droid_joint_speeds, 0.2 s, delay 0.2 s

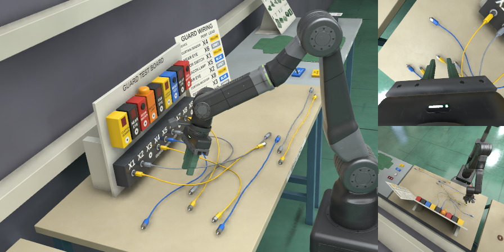R joints -22 23 90 12 47 -32, 540 159 146, 25 27 -93, 73 -68 0, 28. Torso joints 380. Base. Camera -36 1201 914, 42 -78 -46, -90 -42 -10

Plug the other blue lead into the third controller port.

[-0.24, -0.11, 0.26, 0.24, -0.03, -0.61, 0.74, 0.000, 0.000, 0.000, 0.00]
